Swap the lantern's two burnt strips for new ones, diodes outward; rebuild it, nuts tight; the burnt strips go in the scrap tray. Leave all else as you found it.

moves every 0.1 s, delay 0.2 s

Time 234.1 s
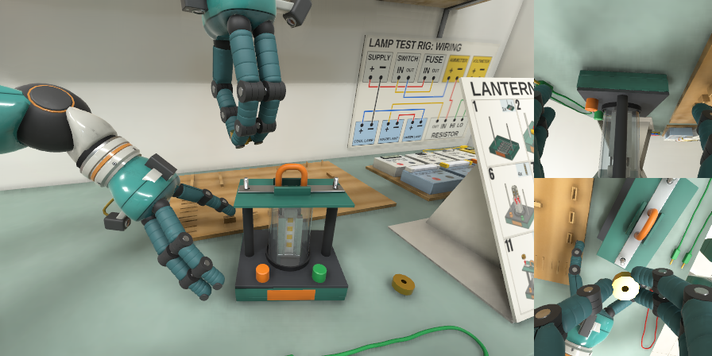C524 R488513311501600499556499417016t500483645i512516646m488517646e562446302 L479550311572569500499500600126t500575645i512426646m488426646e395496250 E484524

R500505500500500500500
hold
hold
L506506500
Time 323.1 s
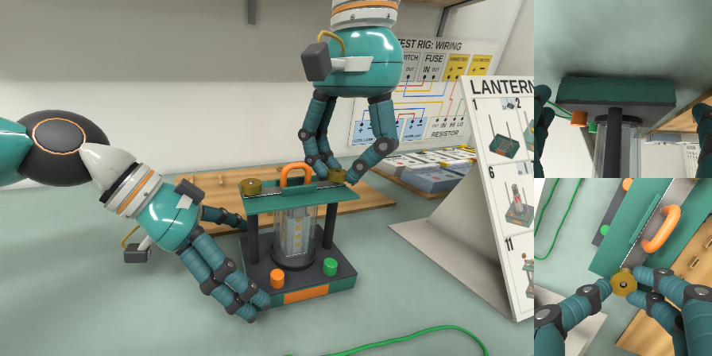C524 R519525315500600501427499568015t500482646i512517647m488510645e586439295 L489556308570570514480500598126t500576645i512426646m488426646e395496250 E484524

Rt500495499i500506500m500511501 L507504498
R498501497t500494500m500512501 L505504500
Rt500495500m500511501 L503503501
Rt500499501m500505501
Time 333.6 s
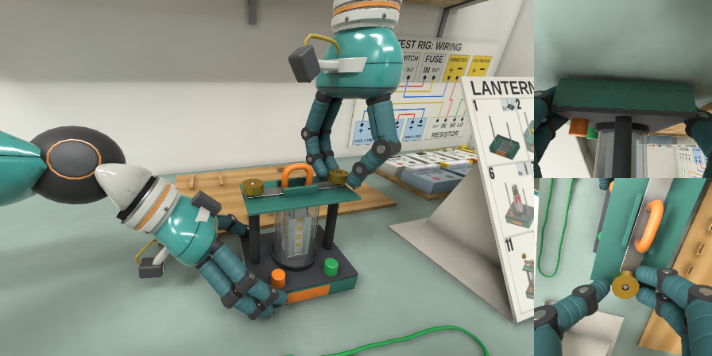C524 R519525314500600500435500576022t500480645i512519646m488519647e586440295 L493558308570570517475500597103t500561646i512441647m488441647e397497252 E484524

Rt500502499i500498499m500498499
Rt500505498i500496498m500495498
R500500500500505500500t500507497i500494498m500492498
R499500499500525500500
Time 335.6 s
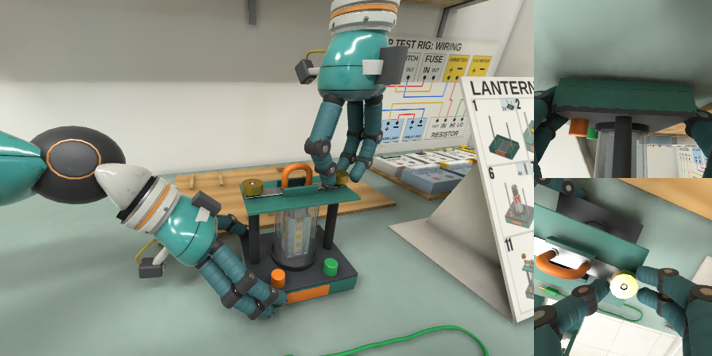C524 R519526314500600500577500564025t500479645i512520646m488521646e583434294 L493558308570570517475500597103t500561646i512441647m488441647e397497252 E484524

R500498500500453500500
R500498499500442500500i500501500
R501499499500440500500e506507501
R501500500500440500500
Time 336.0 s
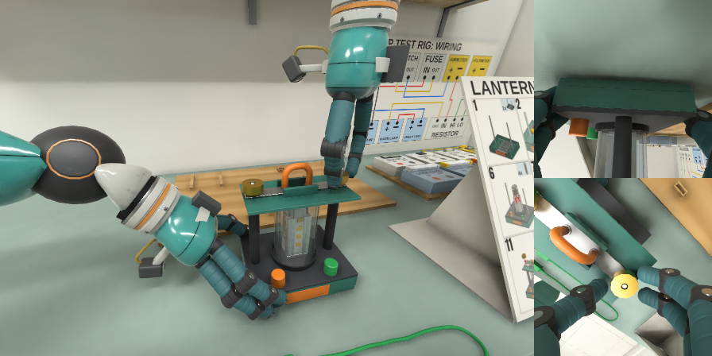C524 R519525314500600500540500592027t500477645i512522646m488522646e584435294 L493558308570570517475500597103t500561646i512441647m488441647e397497252 E484524

R501501500500439500500t500503500i500497500m500496500e504507501
R501502500500440500500
R501502501500444500500t500504500i500496500m500496500
R500502501500465500500t500504500i500496500m500496500
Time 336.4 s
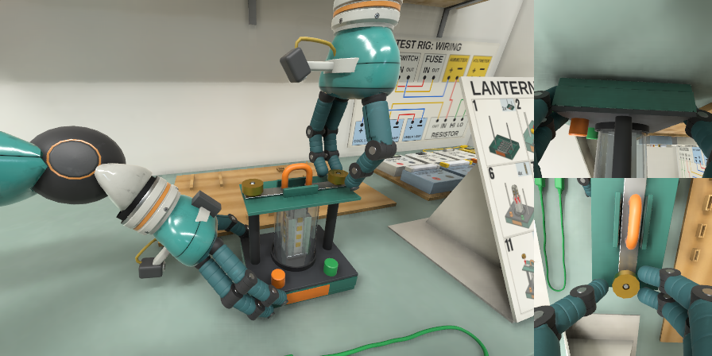C524 R519525314500600500443500582024t500479645i512520646m488520646e586440295 L493558308569570517475500597103t500561646i512441647m488441647e397497251 E484524

R500500500500487500500m500501500
R500500499t500499500i500496500e498497500
Rt500502499i500499499m500497499
Rt500507498i500495498m500493498
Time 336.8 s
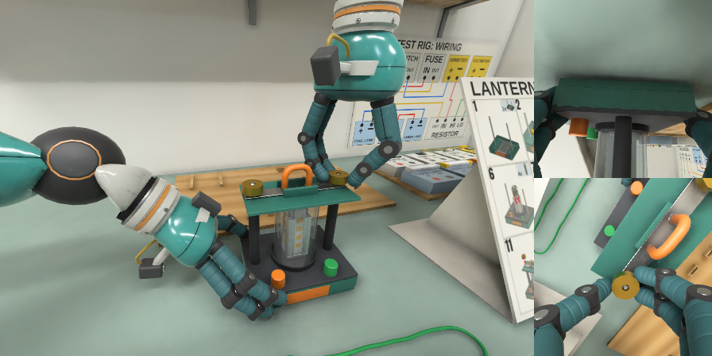C524 R519526314500600500421499561020t500481645i512518646m488519647e587441295 L493558308570570517475500597103t500561646i512441647m488441647e397497251 E484524

R500500500500504500500t500505499i500497499m500494499
R500500500500525500500t500505499i500496499
R500500500500547500500t500505498i500495499m500494498e496495499
R500500500500557500500t500507497i500494498m500493497
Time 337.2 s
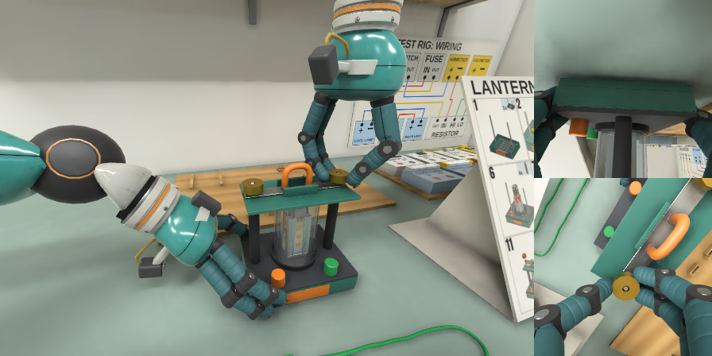C524 R519526314500600500425500566018t500482645i512518646m488518646e587440295 L493558308570570517475500597103t500562646i512441647m488441647e397497252 E484524

R499500500500560500500m500492497e495492498
R500500500500561500500t500509497i500494498
R500500500500561500500t500510496i500493497m500491497e495491498
R500500500500560500500
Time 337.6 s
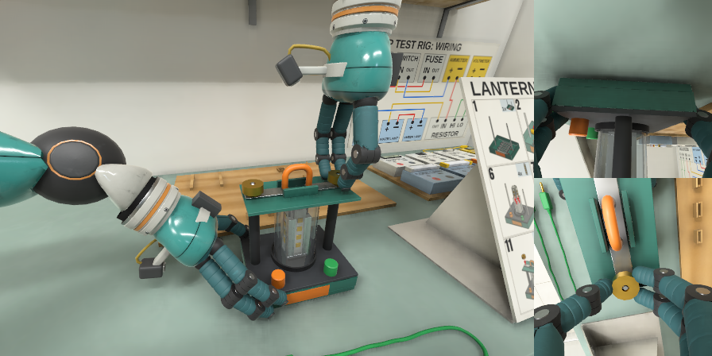C524 R519526314500600500500500600017t500483645i512517646m488517646e585438295 L493559308570570517475500597103t500561646i512441647m488441647e397497251 E484524

R500500500500556500500t500508497i500494498m500493498
R500499500500536500500t500503500i500499500m500498500
Rt500499500i500501500m500501500
R501500500500502500500t500498500i500503500m500503500
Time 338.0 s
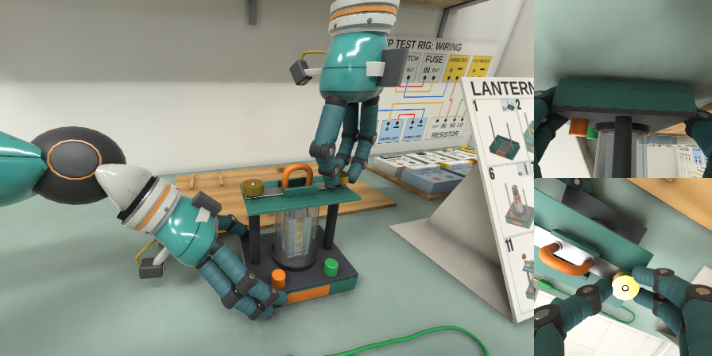C524 R519526314500600500574500567016t500483645i512516646m488517646e583435294 L493558308570570517476500597103t500561646i512441647m488441647e397497251 E484524

R501500500t500497500i500504500m500504500
hold
Rm500502500
hold
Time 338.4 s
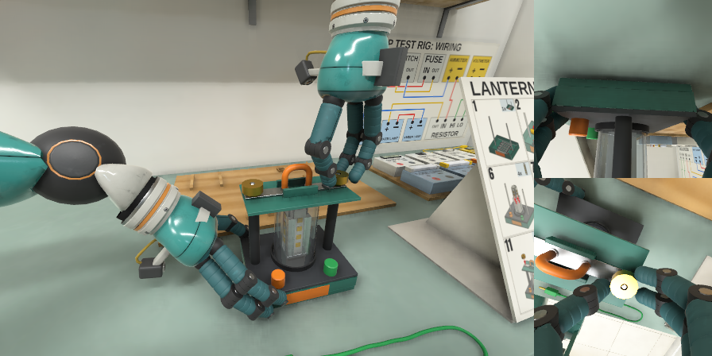C524 R519526314500600500577500564023t500480645i512520646m488520646e583435294 L493558308570570517475500597103t500561646i512441647m488441647e397497251 E484524

R500500500500496500500t500499500i500501500e499498499
R500499500500475500500t500498500m500501500e501500500
R500498500500453500500
R500499499500442500500t500498500i500501500
R500498500500440500500e505506501
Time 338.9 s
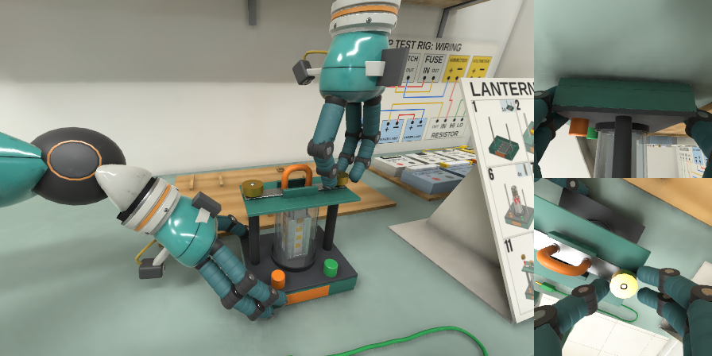C524 R519526314500600500567500575026t500478645i512521646m488521646e583435294 L493559308570570517475500597103t500561646i512441647m488441647e397497251 E484524

R501500500500439500500m500501500
R501501500500440500500t500504500i500497500m500497500e504507501
R501502500500440500500m500496500
R500502500500444500500t500504500i500496500
